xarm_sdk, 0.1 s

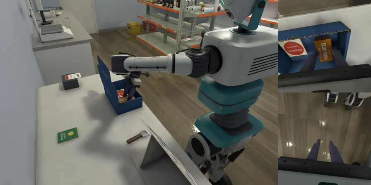R 411 -159 927, -1 -1 -100, 1 100 -1, 34. L 442 406 834, -2 38 -93, -100 -5 1, 54. Base. Camera -416 687 1522, 75 -33 -58, -41 -91 -1
right.set_servo_cartesian([410.5, -158.7, 927.4, -179.6, -0.6, 179.6])
right.set_gripper_position(224)
left.set_servo_cartesian([441.6, 405.8, 833.9, 179.6, 22.1, -87.6])
left.set_gripper_position(357)
base.move(0.0, 0.0, 0.0)

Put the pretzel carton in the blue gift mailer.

right.set_servo_cartesian([410.2, -158.8, 928.0, -179.6, -0.6, 179.6])
left.set_servo_cartesian([440.6, 409.6, 806.8, 180.0, 21.9, -87.6])
left.set_gripper_position(338)
base.move(0.2, 0.0, 0.0)
